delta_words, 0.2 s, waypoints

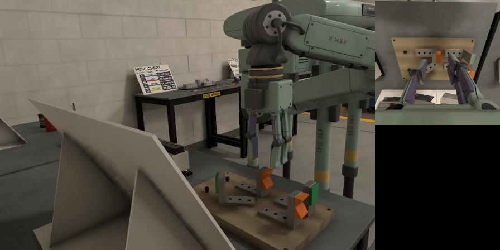R 146 199 515, 0 100 0, 65 0 -76, 46. Base. Camera 315, -2 24 97, 100 7 0

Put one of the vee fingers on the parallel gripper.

R down 16 tipaway 0 B500500500
